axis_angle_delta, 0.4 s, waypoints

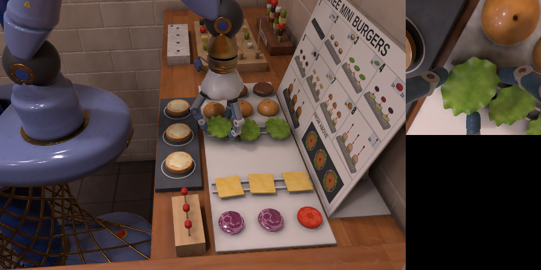R 465 11 939, 0 0 -100, 98 19 0, 63, tips 0 -39 146, 35 20 146, -34 20 147. Base. Camera 494 -612 1435, -9 76 -65, 99 10 -2

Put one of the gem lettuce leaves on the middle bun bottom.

position: 0.0 0.0 2.0; rotation: -0.08 0.99 -0.08 0.1; gripper: 4.9; thumb: 0.0 0.2 0.0; index: -0.3 -0.2 -0.1; middle: 0.3 -0.2 -0.1
base: 0.0 0.0 0.0
